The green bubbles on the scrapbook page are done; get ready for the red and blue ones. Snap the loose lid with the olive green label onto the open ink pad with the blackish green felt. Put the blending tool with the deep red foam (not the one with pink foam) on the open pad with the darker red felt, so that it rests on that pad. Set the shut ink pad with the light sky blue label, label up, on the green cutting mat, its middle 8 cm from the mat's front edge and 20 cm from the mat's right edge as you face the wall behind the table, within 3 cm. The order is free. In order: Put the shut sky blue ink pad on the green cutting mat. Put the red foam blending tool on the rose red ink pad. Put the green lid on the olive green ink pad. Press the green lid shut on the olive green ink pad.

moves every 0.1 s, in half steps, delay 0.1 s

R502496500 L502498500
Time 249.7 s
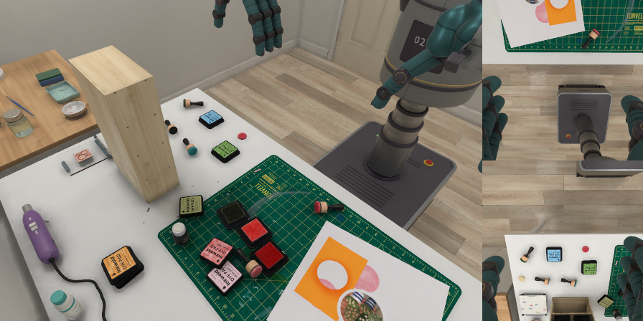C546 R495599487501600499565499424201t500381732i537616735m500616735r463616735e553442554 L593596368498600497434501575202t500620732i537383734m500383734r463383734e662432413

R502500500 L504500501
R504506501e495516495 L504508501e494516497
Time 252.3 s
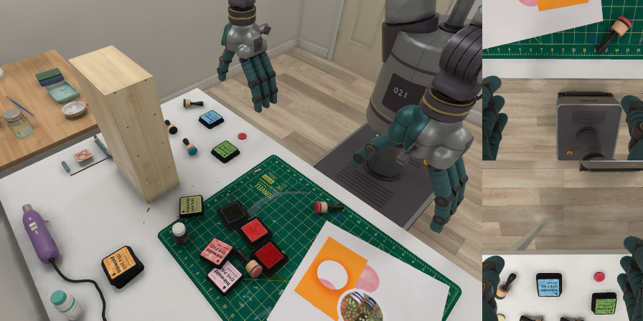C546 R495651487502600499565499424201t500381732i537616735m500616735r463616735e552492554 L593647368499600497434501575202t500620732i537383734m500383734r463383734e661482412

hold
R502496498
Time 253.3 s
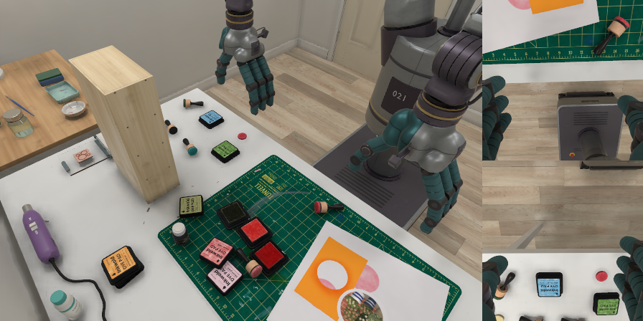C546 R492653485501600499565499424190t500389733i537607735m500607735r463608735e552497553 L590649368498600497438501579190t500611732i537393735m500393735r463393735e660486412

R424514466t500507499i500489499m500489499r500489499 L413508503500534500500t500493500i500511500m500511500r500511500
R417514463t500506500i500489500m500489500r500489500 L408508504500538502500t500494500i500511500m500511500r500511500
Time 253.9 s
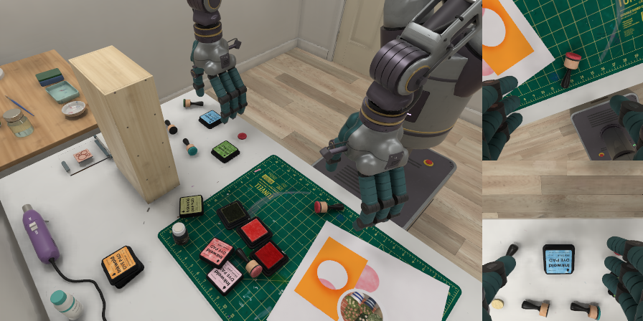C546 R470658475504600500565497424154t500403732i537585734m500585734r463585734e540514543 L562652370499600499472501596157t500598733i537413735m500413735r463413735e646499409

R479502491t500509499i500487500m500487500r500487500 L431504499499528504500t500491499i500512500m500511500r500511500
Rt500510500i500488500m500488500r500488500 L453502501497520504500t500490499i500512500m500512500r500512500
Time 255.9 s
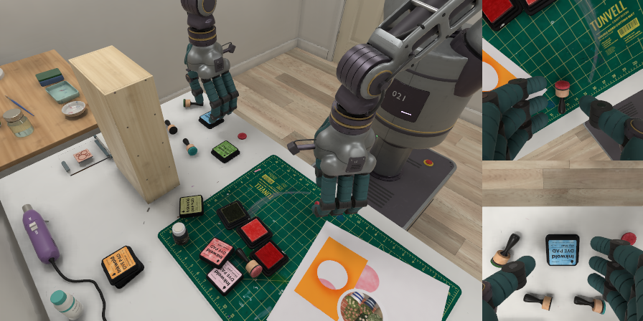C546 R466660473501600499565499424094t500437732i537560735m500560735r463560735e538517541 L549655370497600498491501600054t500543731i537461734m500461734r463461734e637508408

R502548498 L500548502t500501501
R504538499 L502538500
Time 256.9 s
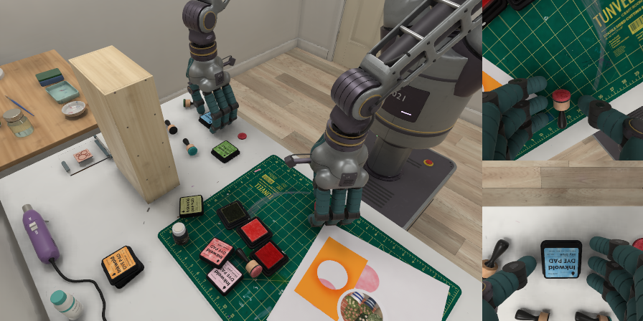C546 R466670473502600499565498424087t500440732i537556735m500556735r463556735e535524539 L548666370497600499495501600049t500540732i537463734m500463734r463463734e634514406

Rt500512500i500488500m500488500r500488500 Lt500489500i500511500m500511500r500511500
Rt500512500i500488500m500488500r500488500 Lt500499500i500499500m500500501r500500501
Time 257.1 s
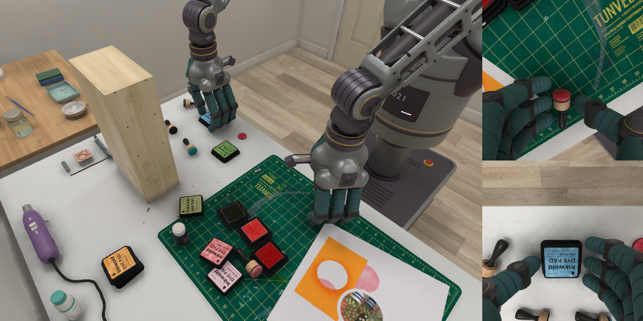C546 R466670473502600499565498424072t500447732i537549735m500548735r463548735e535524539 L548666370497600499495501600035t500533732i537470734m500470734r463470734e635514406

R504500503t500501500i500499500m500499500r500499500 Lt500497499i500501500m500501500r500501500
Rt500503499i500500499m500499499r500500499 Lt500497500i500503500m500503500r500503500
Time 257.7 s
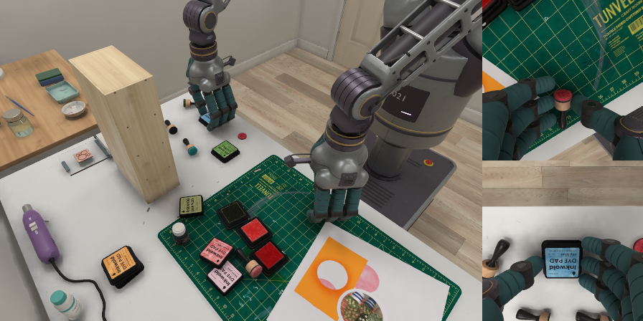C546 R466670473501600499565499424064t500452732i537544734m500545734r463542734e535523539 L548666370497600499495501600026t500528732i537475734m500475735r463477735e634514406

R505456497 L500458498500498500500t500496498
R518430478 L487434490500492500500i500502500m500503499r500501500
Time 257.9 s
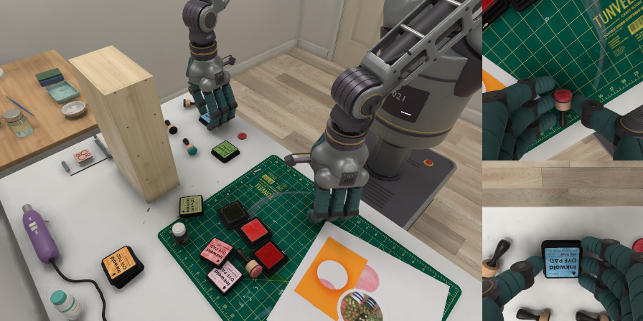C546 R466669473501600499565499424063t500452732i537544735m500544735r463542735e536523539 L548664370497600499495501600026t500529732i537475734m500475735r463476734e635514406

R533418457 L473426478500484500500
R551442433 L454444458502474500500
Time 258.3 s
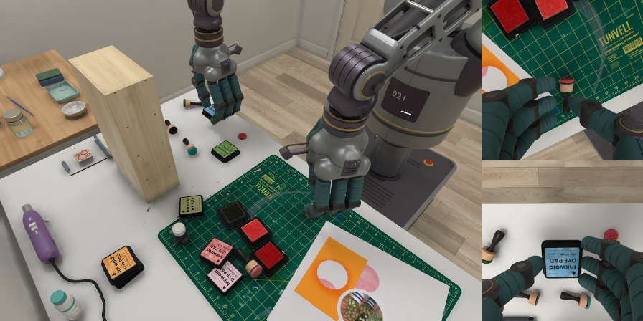C546 R473656464501600499565499424063t500452732i537544735m500544735r463542735e540515537 L542652364497600499481501598020t500525730i537476734m500477734r463477734e635512407

R487496516500500500500e493512505 L514500512500508500500t500499502i500502501r500501501
Lt500501501i500500501r500499500
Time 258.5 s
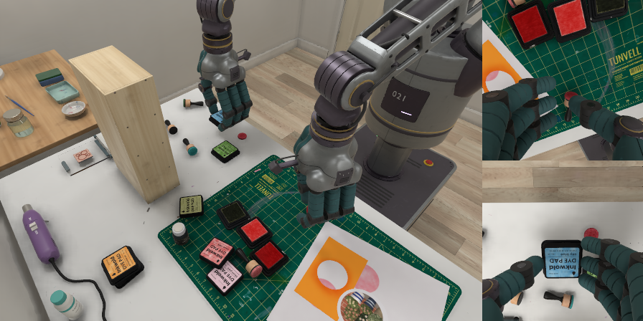C546 R479657455501600499565499424063t500452732i537544735m500544735r463542735e541514532 L535652357498600499470500595020t500525730i537476734m500477734r463477734e629520407

R461488567 Lt500499500i500502500m500502500r500501500
R509492493 L507486509t500497499i500502499m500503500r500502500
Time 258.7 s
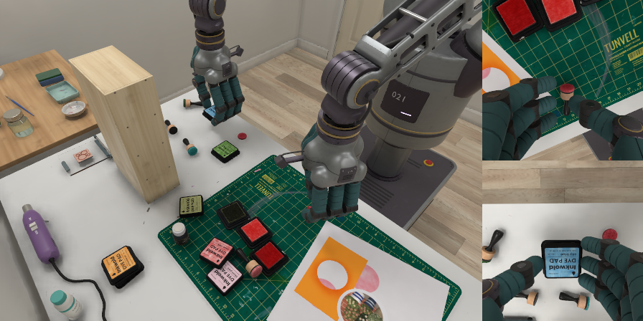C546 R472656464501600499565498424063t500452732i537543735m500544735r463542735e541514535 L542652364497600499481500598020t500525732i537477735m500477734r463477734e632515407

R501502496
L498508500
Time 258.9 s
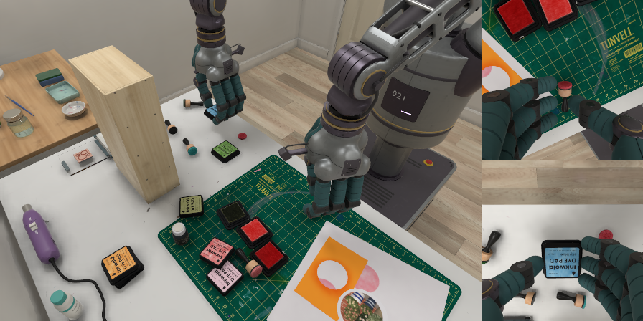C546 R473656464501600498565498424063t500452732i537543735m500544735r463542735e541514536 L542651364496600498481501598017t500524731i537478734m500479734r463478734e634513408

R499496504 L504508503500496500500t500505500i500495500m500495500r500495500
L505512507500494500500t500514501i500486500m500485500r500486500
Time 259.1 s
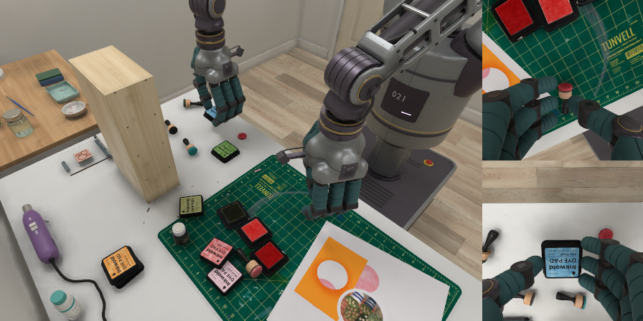C546 R472657463501600499565499424063t500452732i537543735m500544735r463542735e540515536 L542653364497600499481500598015t500523731i537479734m500480734r463479734e633514407

R503494505 L505516509t500520501i500482500m500481500r500481500
L503516507500496500500i500485501m500485501
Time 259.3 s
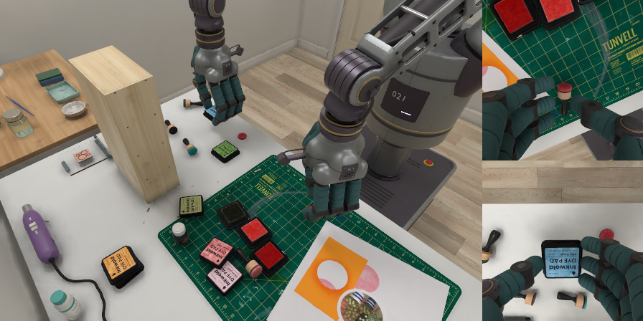C546 R472657464501600499565499424063t500452732i537543735m500544735r463542735e540515536 L542654365497600499479500598032t500531731i537471734m500471734r463471734e633514407

R502496498 L504510503m500492500
hold
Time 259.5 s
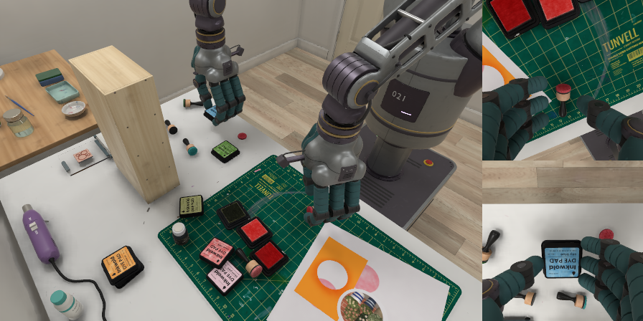C546 R472657464501600499565499424063t500452732i537543735m500544735r463542735e540514536 L542656365497600499478501597052t500541732i537461734m500461735r463461734e632515408

L502496502500500500500i500499500
Lm500499500
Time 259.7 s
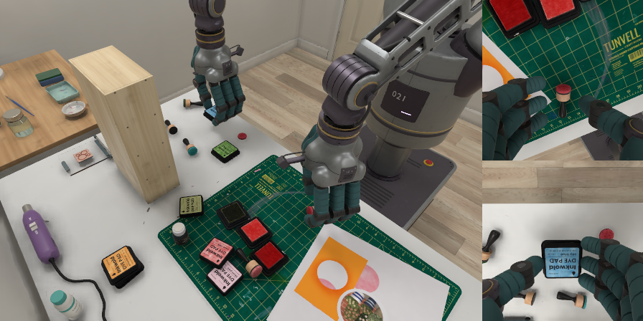C546 R472657464501600499565499424063t500452732i537543735m500544735r463542735e540514536 L542656365497600499478501597055t500543732i537459735m500460734r463460734e632515408

L502498500
L504508501
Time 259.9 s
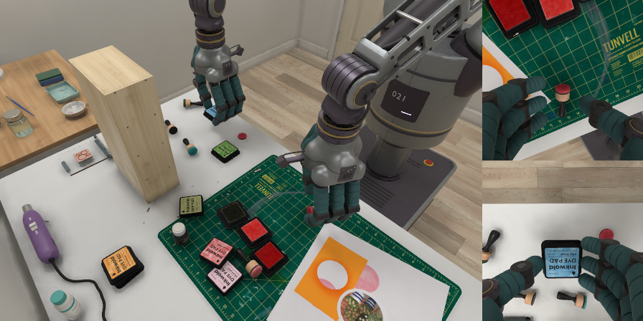C546 R472657464501600499565499424063t500452732i537543735m500544735r463542735e540514536 L542656365497600499478501597056t500543732i537459735m500460734r463460734e632515408

L506520503
L505532505
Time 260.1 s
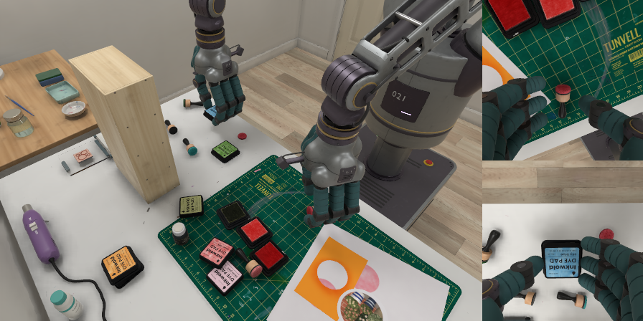C546 R472657464501600499565499424063t500452732i537543735m500544735r463542735e540515536 L542658365498600499478501597056t500543732i537459735m500460734r463460734e632515408

L506534503
L506530503498502502500
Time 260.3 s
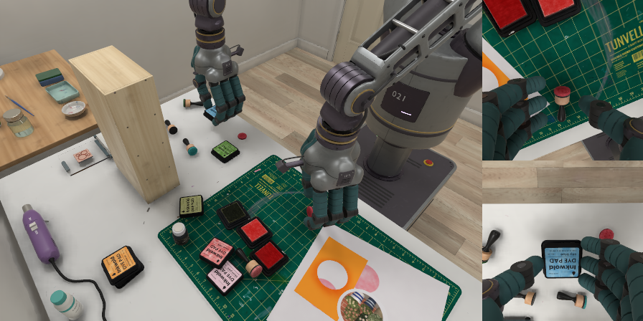C546 R472657464501600499565499424063t500452732i537543735m500544735r463542735e540515536 L542661366498600499478501597056t500543732i537459735m500460734r463460734e631517408

L506524503
L504514503
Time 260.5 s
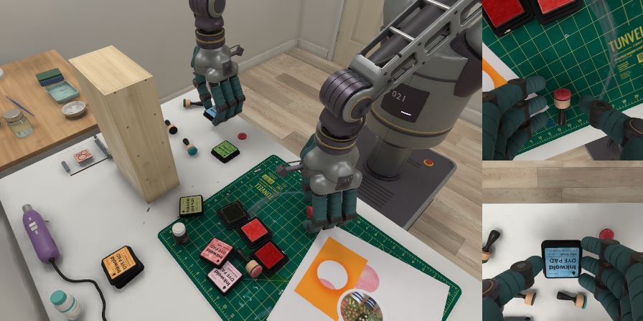C546 R472657464501600499565499424063t500452732i537543735m500544735r463542735e540514536 L543665366497600498478501598056t500543732i537459735m500460734r463460734e630518407

hold
hold
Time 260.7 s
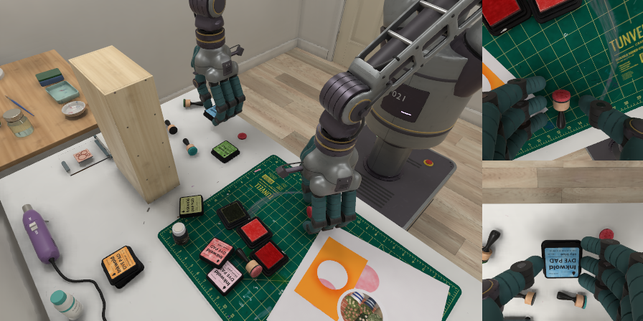C546 R472657464501600499565499424063t500452732i537543735m500544735r463542735e540514536 L543666366497600498479501598056t500543732i537459735m500460734r463460734e630519407

Lt500497500i500504500m500503500r500503500
Lt500491500i500509500m500509500r500509500
Lt500488500i500512500m500512500r500512500
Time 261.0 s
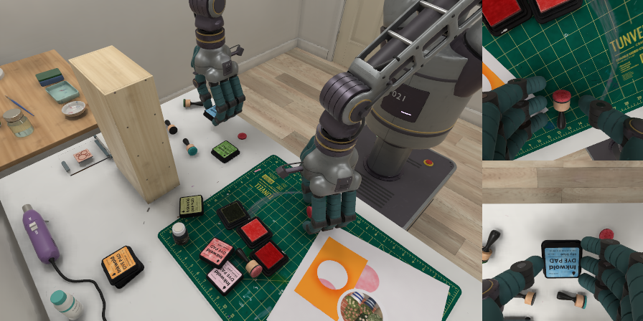C546 R472657464501600499565499424063t500452732i537543735m500544735r463542735e540514536 L543666366497600498478501598053t500542732i537461735m500461734r463461734e630519407

Lt500488500i500513500m500512500r500512500
Lt500488500i500511500m500511500r500511500
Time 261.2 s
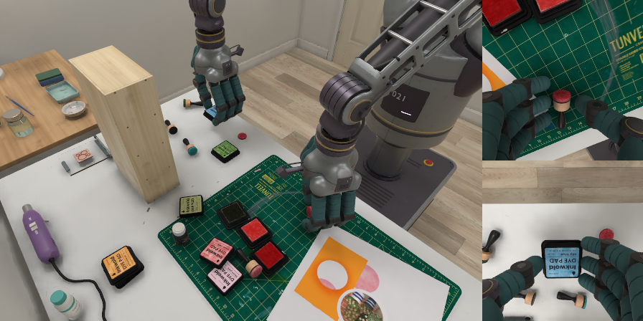C546 R472657464501600499565499424063t500452732i537543735m500544735r463542735e540514536 L543666366497600498478501598038t500535732i537469735m500469734r463469734e630519407

Lt500498500i500502500m500501500r500501500
Lt500496499i500502499m500502500r500502500
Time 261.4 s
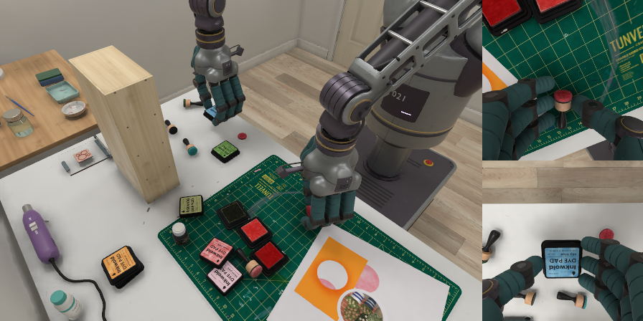C546 R472657464501600499565499424063t500452732i537543735m500544735r463542735e540515536 L543666366497600498478501598026t500529732i537475735m500474735r463475734e630519407

Lm500502499r500500499
R507496497 L502492500t500495498i500503499m500504499r500503499
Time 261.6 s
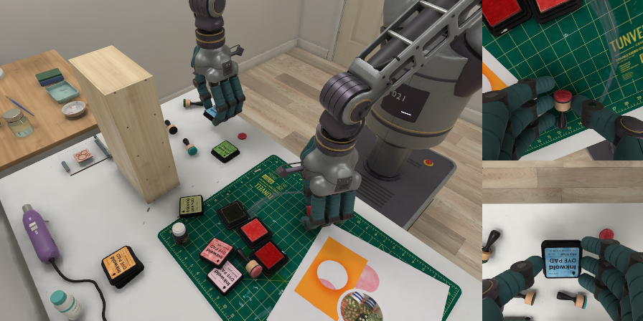C546 R472657464501600499565499424063t500452732i537543735m500544735r463542735e540515536 L543666366497600498478501598027t500528732i537475734m500473735r463474734e630519407

R517496480 L502476500t500496499
R533496459 L499454496500498500500
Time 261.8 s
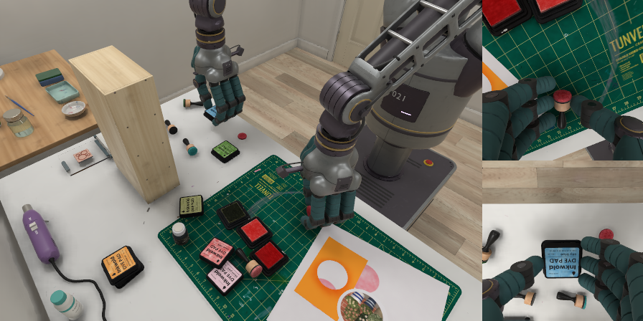C546 R473657463501600499565499424063t500452732i537543735m500544735r463542735e541514536 L543666366497600498478501598026t500527731i537476734m500473735r463476734e630519407

R553496435 L487432482500492500500
R567496419 L471428467502482500500m500504499
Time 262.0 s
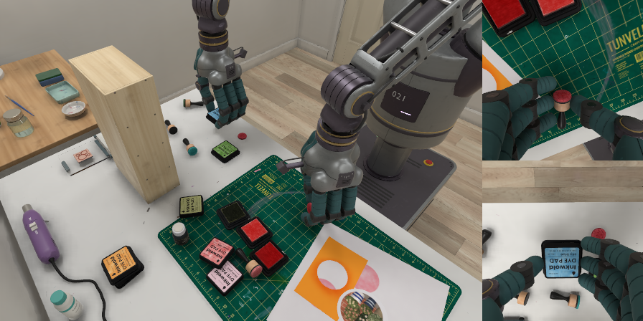C546 R476657459501600498565498424063t500452732i537543735m500544735r463542735e541514534 L542661366497600498478502597026t500527731i537477734m500473735r463477734e631517408

R575494408 L451448450502474500500
R573492406 L441476438500468498500
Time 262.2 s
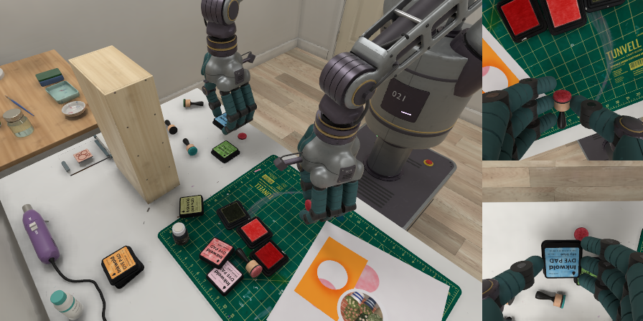C546 R483657450501600499565499424063t500452732i537543735m500544735r463542735e542513530 L539653362497600498471501596026t500527731i537477734m500473735r463477734e631516408

R566492413 L439496436500468498500
R558496424 L440500440498470500500
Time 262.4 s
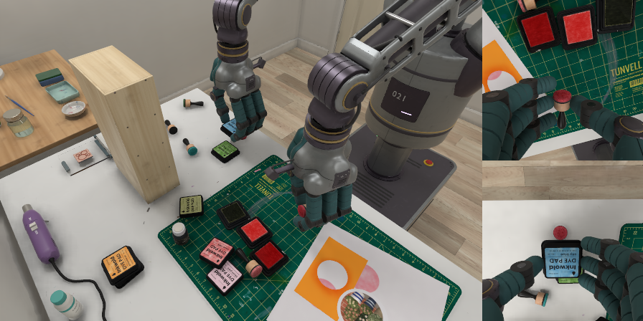C546 R490657441500600499565499424063t500452732i537543735m500544735r463542735e544513524 L532652355498600498460501592026t500527731i537477734m500473735r463477734e626523408

R560496426 L446502445495472505500
R567494419 L445500449493470509500
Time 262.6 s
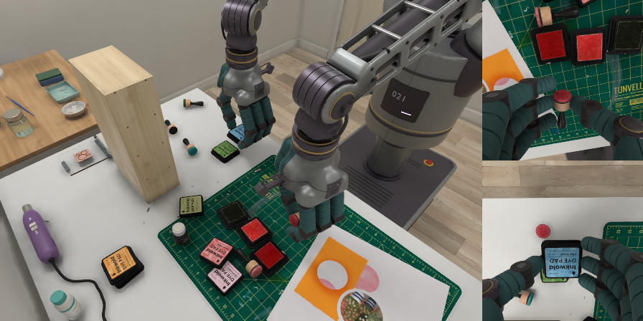C546 R495657434500600499565499424063t500452732i537543735m500544735r463542735e546512518 L527652349499600499451501587026t500527731i537477734m500473735r463477734e621535407

R575494410 L448500445490470515500
R576496404 L449500448487472520500
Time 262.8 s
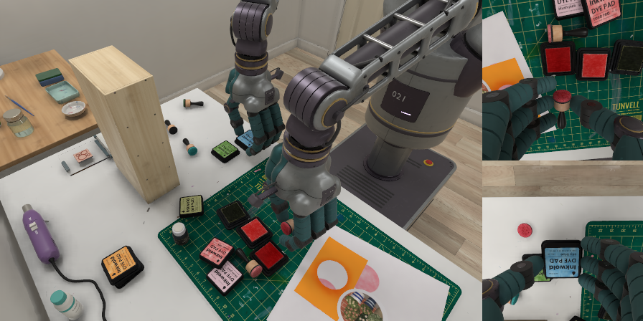C546 R502656425500600499565499424063t500452732i537543735m500544735r463542735e548513513 L521652344497600497442501581026t500527731i537477734m500473735r463477734e617544407

R574498404 L453500450486474524500
R575500406498498498500 L456500457486476524500
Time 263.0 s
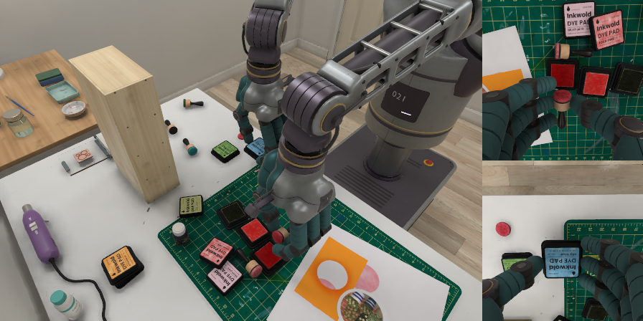C546 R509657415501600499565499424063t500452732i537543735m500544735r463542735e550514507 L516652339491599493434500575026t500527731i537477734m500473735r463477734e616550407

R577500409498498500500 L463504464489480521500
R577498411e523532431 L473516476492486513500
